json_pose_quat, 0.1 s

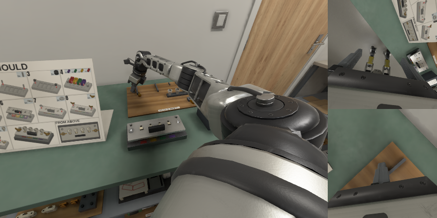R 614 -470 26, 41 15 -90, 35 -94 1, 0. L 434 41 305, 0 0 -100, 0 -100 0, 110. Base. Head -53 40. Camera 90 -68 407, 46 -62 -64, -80 -60 0
{"right": {"position": [0.614, -0.470, 0.026], "rotation": [0.037, -0.959, -0.173, -0.221], "gripper": 0.000}, "left": {"position": [0.434, 0.041, 0.305], "rotation": [0.001, 1.000, 0.001, 0.001], "gripper": 0.110}, "base": [0.000, 0.000, 0.000], "head": [-0.932, 0.694]}

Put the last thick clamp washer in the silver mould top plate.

{"right": {"position": [0.606, -0.459, 0.023], "rotation": [0.038, -0.959, -0.174, -0.219]}}
